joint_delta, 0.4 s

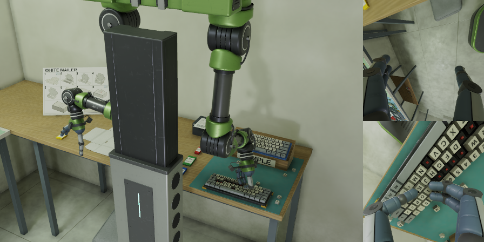R joints -1 -16 88 -24 -99 -42, 288 -251 836, 5 6 -100, 70 71 8, 20, tips 0 -19 129, 12 18 131, -12 18 131. L joints 91 -14 112 -13 -115 -18, 46 524 976, -4 36 -93, -27 -90 -33, 126, tips 0 75 145, 12 -74 147, -12 -74 147. Torso joints 833. Base. Camera -1126 -686 1933, 78 42 -47, 47 -88 0

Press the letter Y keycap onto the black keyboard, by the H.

R488510480512514516500t500500500i500500500m500501500 B500500500
